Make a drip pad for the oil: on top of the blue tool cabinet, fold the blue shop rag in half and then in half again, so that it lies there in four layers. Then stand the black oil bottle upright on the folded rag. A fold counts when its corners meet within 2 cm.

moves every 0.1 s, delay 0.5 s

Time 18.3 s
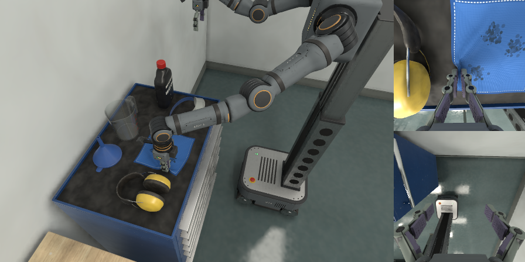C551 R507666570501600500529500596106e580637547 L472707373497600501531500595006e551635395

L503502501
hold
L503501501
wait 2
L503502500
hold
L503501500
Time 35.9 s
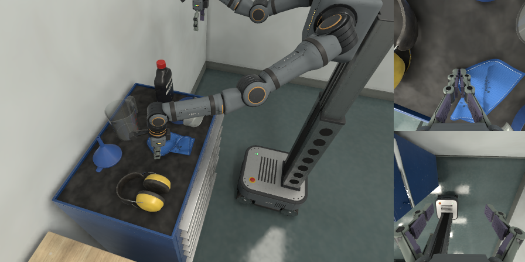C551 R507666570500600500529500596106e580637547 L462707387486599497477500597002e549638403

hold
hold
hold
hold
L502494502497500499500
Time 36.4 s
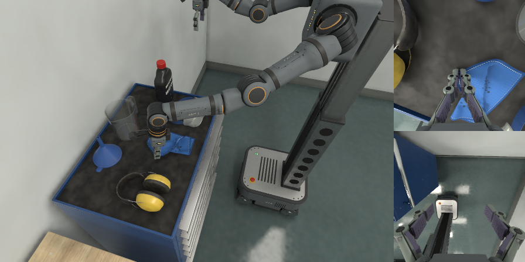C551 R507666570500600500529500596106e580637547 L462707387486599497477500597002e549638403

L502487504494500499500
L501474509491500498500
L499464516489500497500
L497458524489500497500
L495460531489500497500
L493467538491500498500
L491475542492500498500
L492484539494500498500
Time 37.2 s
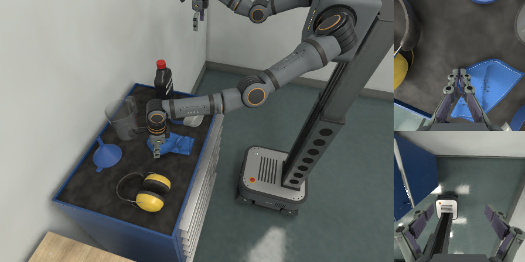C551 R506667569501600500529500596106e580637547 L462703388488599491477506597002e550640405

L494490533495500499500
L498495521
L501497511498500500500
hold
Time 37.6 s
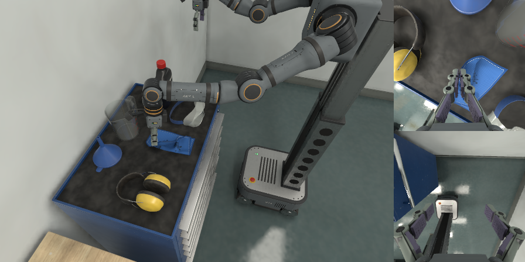C551 R507666570501600500529500596106e580637547 L459691397490598480477517596002e547637413

hold
hold
hold
hold
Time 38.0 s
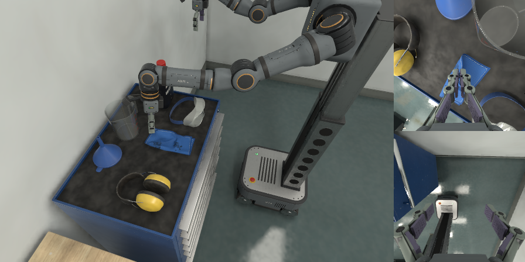C551 R506667570501600500529500596106e580637547 L457689407492597475478522595002e544634420

hold
hold
L503499499
hold
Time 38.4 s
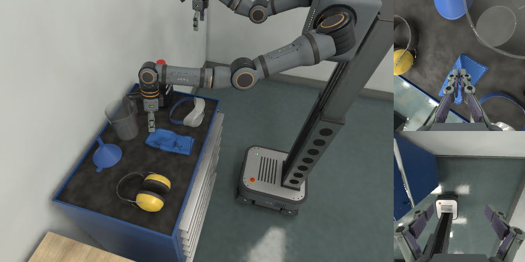C551 R506667570501600500529500596106e580637547 L457689408492596475478523595002e544633420

hold
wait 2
L501499508499500500500
L499501516498500500500
L496507528496500503500
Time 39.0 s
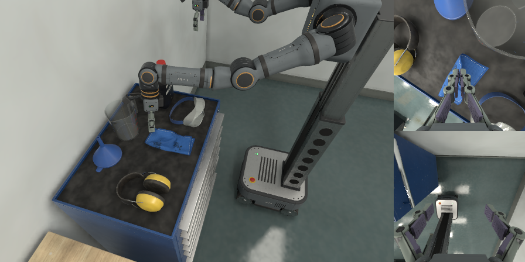C551 R506667570501600500529500596106e580637547 L457689407492596475478523595002e544633420

L495514535495500506500
L495523536494499511500
L497531532494499513500
L500532523495499513500
L501528514496500511500
L502518506498500508500
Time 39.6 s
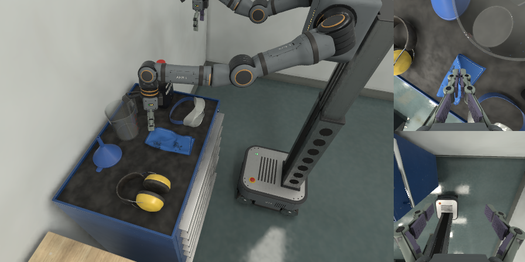C551 R506666569500600500529500596106e580637547 L455690412491596473477525594002e543632425

L502508503499500505511
L503502501500500502500
L503499500
hold
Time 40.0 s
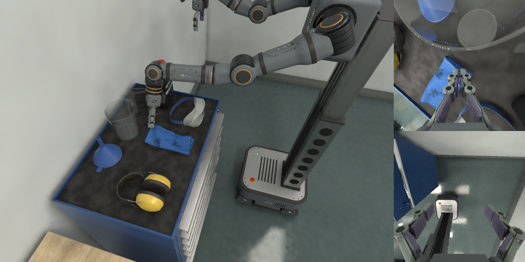C551 R506667570501600500529500596106e580637547 L454699422480592467473527592002e547640430

hold
hold
hold
hold
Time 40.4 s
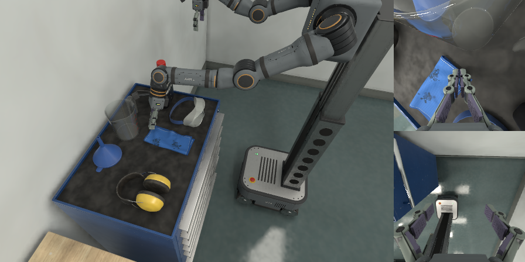C551 R506667570501600500529500596106e580637547 L454703423475590466472527592002e549642430

hold
L502499500503501500500
L502500500508501499500
L501502500514502498500
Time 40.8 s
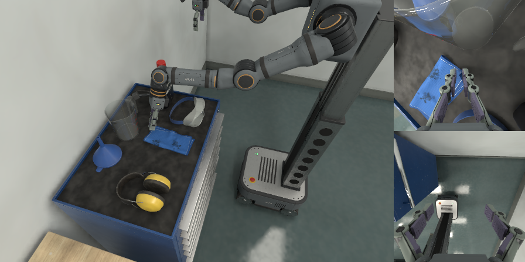C551 R506667570501600500529500596106e580637547 L454703423475591466472527592013e549642430

L501503500519503497500
L501503501522503496500
L500502502522503497500
L500501507516502500500
L499500512510502504500
L500500513504501506500
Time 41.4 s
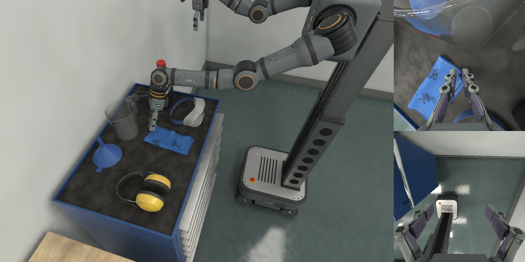C551 R506667570501600500529500596106e580637547 L454704423476593474473519594013e548642427

L501498512502500505507
L501491508500500502500
L502482504500499498515
L505474499500497495500
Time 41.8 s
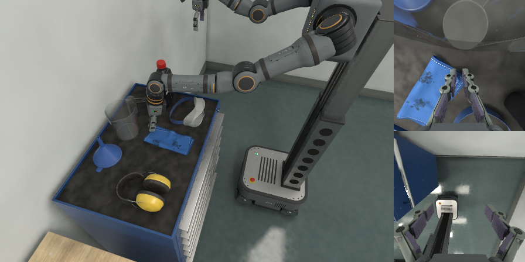C551 R506666570501600500529500596106e580637547 L453705424478597495476500597013e547640422

L509470494501493493500
L517476488502488493500
L525485484503483493500
L531495481504479494500
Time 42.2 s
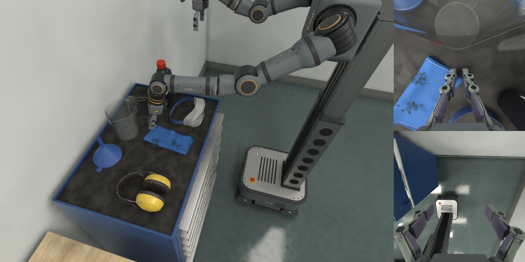C551 R506667570501600500529500596106e580637547 L452704427474596497477497597020e549643423

L534498479504477495500
L535500479504476495500
L535499478504476496500
L535499479503476495500
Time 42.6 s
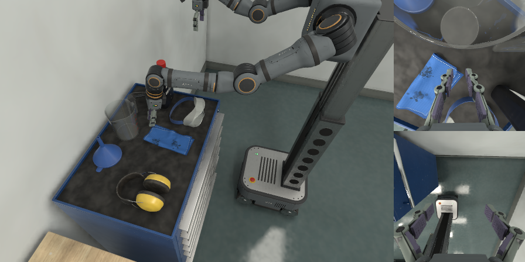C551 R506667570501600500529500596106e580637547 L454696426480598496469497595028e548642421

L536499478503476495500
L536499479503476495500
L536500479503475495500
L536499479503475496500
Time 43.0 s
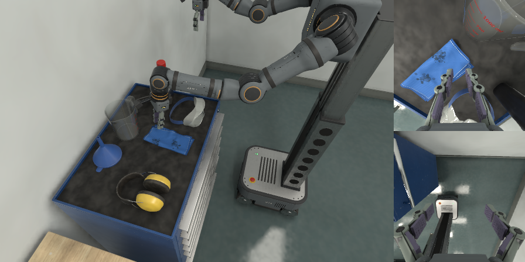C551 R506667570501600500529500596106e580637547 L464696419486599497447495585028e554649414

L536499479503475496500
L536499479503476496500
L535499479503476495500
L531499482502479495500
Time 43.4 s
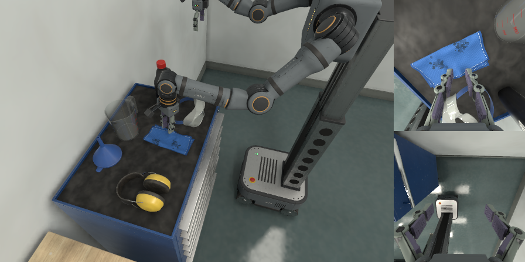C551 R506667570501600500529500596106e580637547 L475696413491600497427496568028e561653405

L525499486502483496500
L516499491
hold
L504499499500498499500
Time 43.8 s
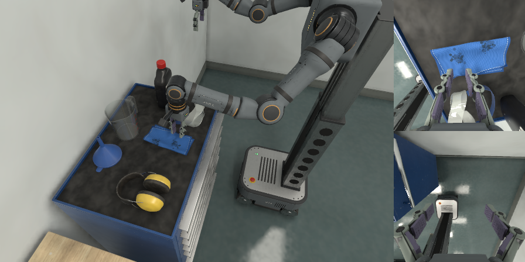C551 R506667570501600500529500596106e580637547 L485696406495600498412497547028e568655394

hold
hold
hold
L491499504501502503472
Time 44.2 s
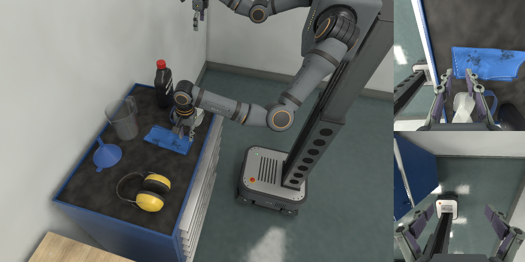C551 R506666569501600500529500596106e580637547 L492696402499600500405499530028e572654388

L478499509502503506500
L459500515504506510500
L444500521505507513500
L434500524506509516500
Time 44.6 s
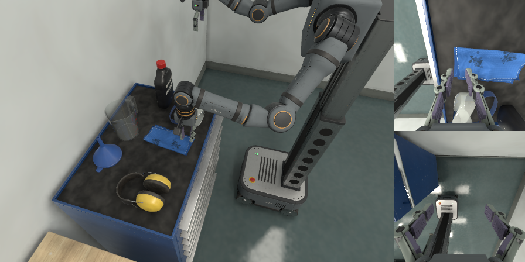C551 R506667570501600500529500596106e580637547 L493696401500600500404500529028e572654388

L431500526506509517500
L435504526505508515500
L442508525503505512500
L451513525502503508500
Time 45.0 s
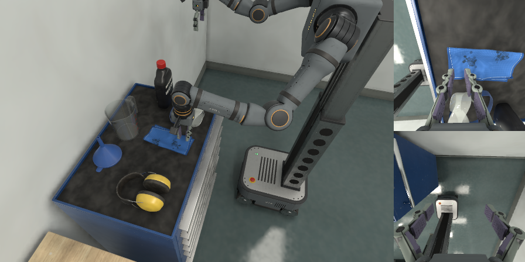C551 R507666569500600500529500596106e580637547 L485696404494600503406494533012e567653394

L459516525
L475514525
L491511524
L504506523
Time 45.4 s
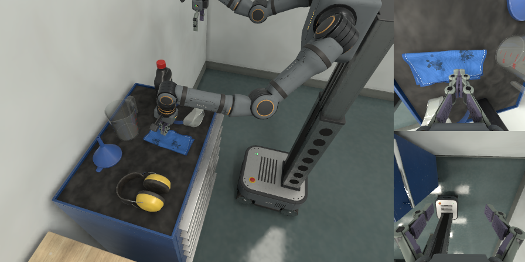C551 R506667570500600500529500596106e580637547 L464698411480597511411477540000e555648406

L510503521
L512501520
L511500520
L509501516
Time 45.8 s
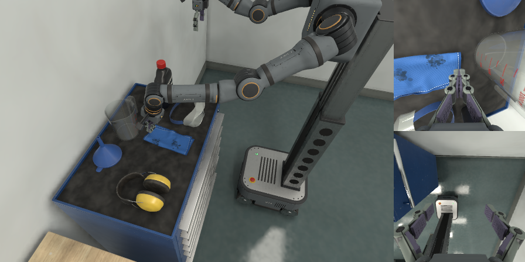C551 R506667570500600500529500596106e580637547 L451703419476596513413473541000e546637416

L506501511
L504496505
L504490501500500500514
L508481496499500499500
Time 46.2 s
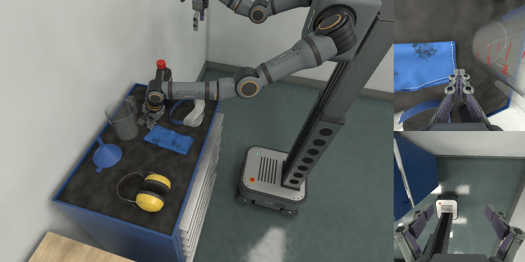C551 R507666570500600500529500596106e580637547 L453704425475596512413472541000e549643417

L513476491498500497500
L521476484497500495500
L527480478497500493500
L527485477497500493500
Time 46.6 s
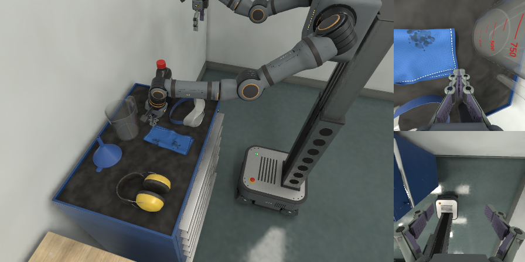C551 R506667570501600500529500596106e580637547 L454705429475596512413472541000e551645418

L524489479498500494500
L516493487
L509496493499500497500
hold
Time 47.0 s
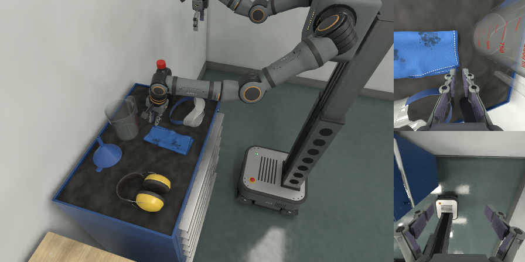C551 R506667570501600500529500596106e580637547 L458698426478597510413476542014e553647414

hold
hold
hold
L501499501499504501506
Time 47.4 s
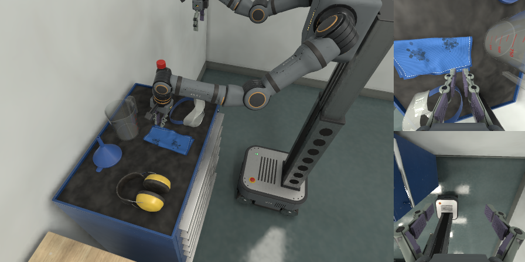C551 R506666570501600500529500596106e580637547 L464695420483598508411481542014e555649410

L499499502497508501500
L496501504495514501500
L493501505493518502500
L492502506492521502500
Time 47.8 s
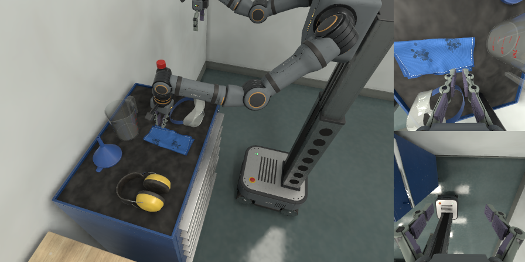C551 R506667570501600500529500596106e580637547 L465695420485599507411483542014e555649410

L491502506491522502500
L492502506491522502500
L492502506491522502500
L492502506491523503500
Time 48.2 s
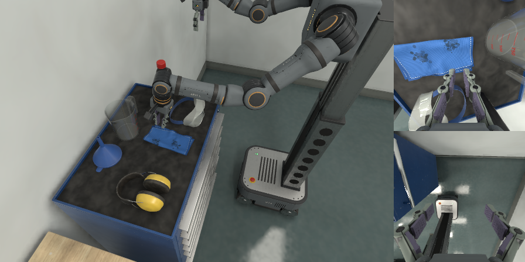C551 R506666569500600500529500596106e580637547 L464695420484599506415484551020e554648412

L491502506491523503500
L491502506490523503500
L491502506491522502500
L491504507492520502500
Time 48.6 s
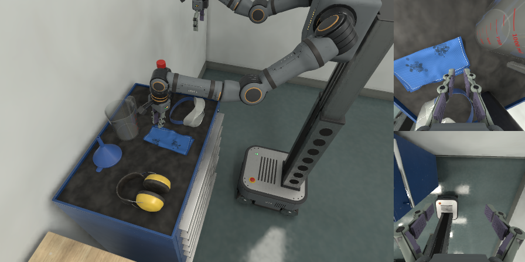C551 R506667570500600500529500596106e580637547 L461697422483599501430488570020e552646416

L492508506493517502500
L493513505
L496516504497506501500
L498515502
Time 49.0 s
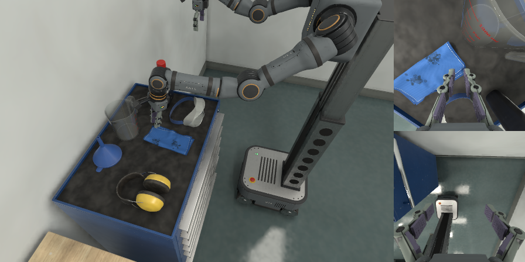C551 R506667570500600500529500596106e580637547 L457698424480598495450494586020e550644420

L500511501
L502506500
hold
hold
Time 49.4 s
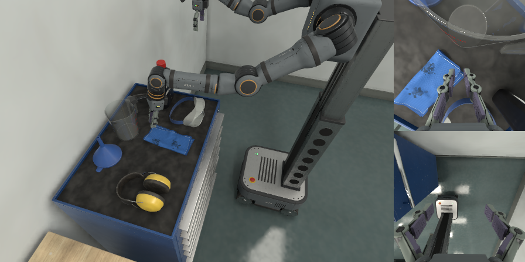C551 R506667570500600500529500596106e580637547 L454701426478597492466500594020e548642423

hold
hold
L503499500500500500480
hold
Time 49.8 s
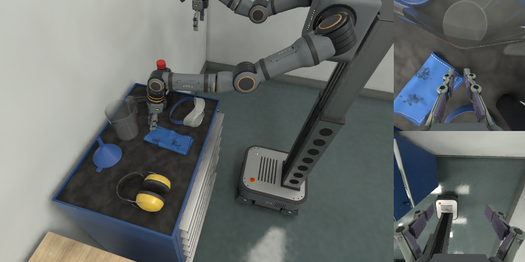C551 R506667570501600500529500596106e580637547 L453705426477597492467501594020e548641424

hold
hold
hold
hold
hold
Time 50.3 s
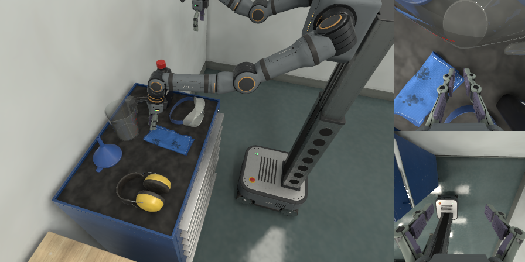C551 R506667570501600500529500596106e580637547 L453705426477597492467500594019e548641424

hold
hold
hold
L503490498
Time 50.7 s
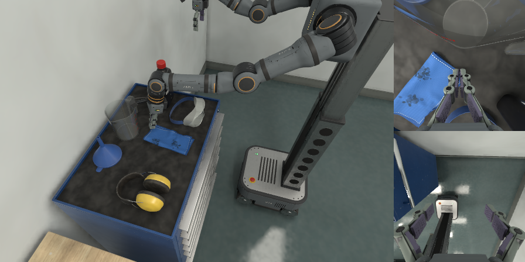C551 R506667570501600500529500596106e580637547 L453705426477597492467500594001e548641424

L505481494
L507468488501500501500
L509460484
L510462489
L509472499
L507493512500499499500
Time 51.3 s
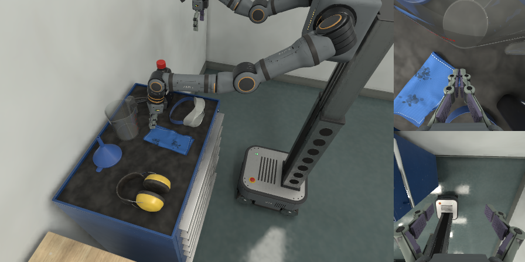C551 R506667570501600500529500596106e580637547 L453704426477597492467500594001e548642423

L503512521
L501525523
L500530519
L501526513
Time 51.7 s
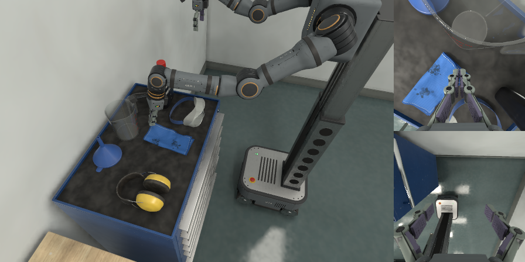C551 R507666570501600500529500596106e580637547 L455693422476597493467499594001e551645419

L501521507
L502512504
hold
hold
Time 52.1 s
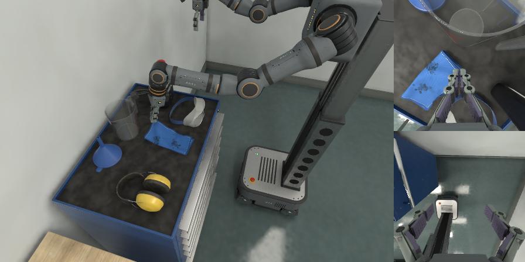C551 R506667570501600500529500596106e580637547 L456697427477597492466500594001e550645423

hold
hold
hold
hold
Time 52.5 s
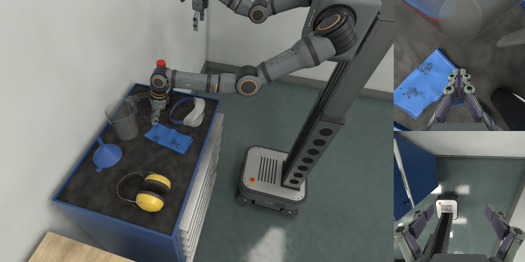C551 R506666570500600500529500596106e580637547 L456704430477597492466500594001e550645425

L502498499
L501498499
hold
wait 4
L502493496
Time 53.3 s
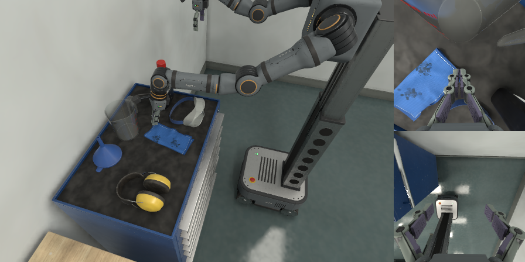C551 R506667570501600500529500596106e580637547 L456704430477597492466500594001e550644425

L502486492
L503476485
L505469479
L507466475
L509465472
L510466475
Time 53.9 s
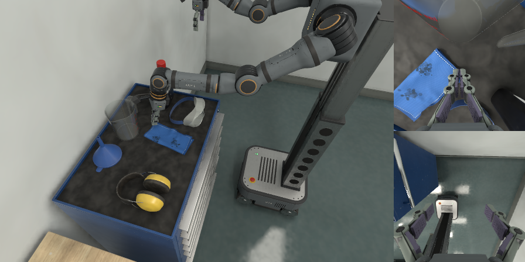C551 R506667570501600500529500596106e580637547 L455703429477597492466500594001e550645424

L510468477
L509474483
L507479488
L505487493
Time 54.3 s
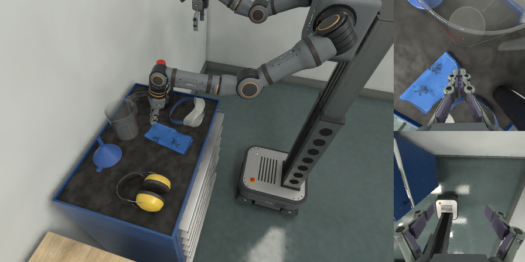C551 R506667570501600500529500596106e580637547 L456694423477597492466499594001e551646419

hold
hold
hold
hold
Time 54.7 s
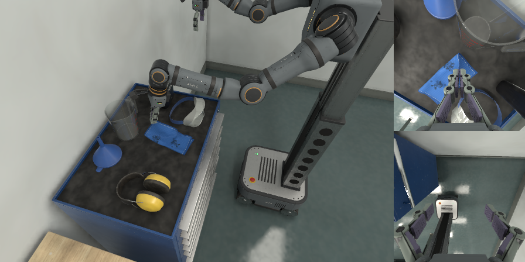C551 R506666570501600500529500596106e580637547 L459685416477597492466499594001e552646413

hold
hold
hold
hold
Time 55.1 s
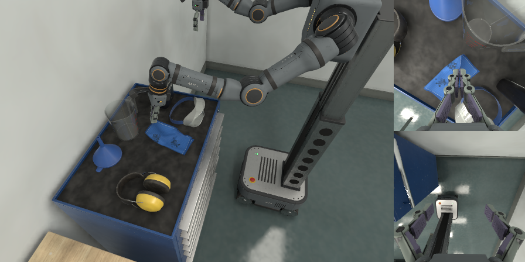C551 R506667570501600500529500596106e580637547 L459683415477597492466500594001e552646412

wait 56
L499503507
L496508514
L494516525
L494522533
L495529536
L497532534
L498534527
L500533519
L501527511
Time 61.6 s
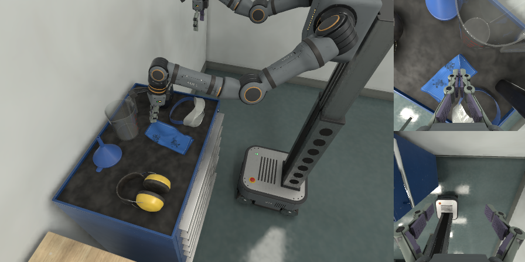C551 R506666570500600500529500596106e580637547 L457686419477597492466499594001e551645417

L502520506
L502511503
L502505501500501500513
hold
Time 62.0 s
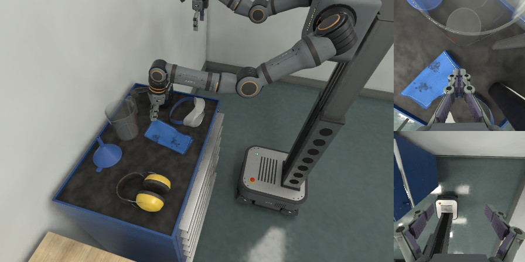C551 R506667570500600500529500596106e580637547 L456697429478597492466500594001e550645424

hold
hold
hold
hold
